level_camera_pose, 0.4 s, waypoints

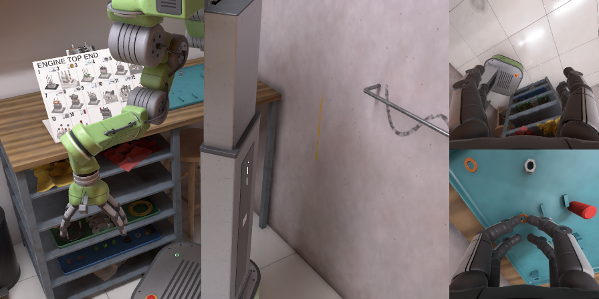R 40 955 2121, 0 100 0, -98 0 -18, 10, tips 18 -13 146, 18 13 147, -18 13 146, -18 -13 146. L -312 857 954, 0 100 0, -100 0 -5, 126, tips 18 74 147, 18 -74 147, -18 -74 147, -18 74 147. Base. Camera 1782, 1 54 84, 100 -2 0
R510739780500600500402500482010t500500500i500500500m500500500r500500500 L422714489500600500400500495126t500500500i500500500m500500500r500500500 B500500500

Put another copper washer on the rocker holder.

R510739780500600500402500482000t500505500i500494500m500495500r500505500
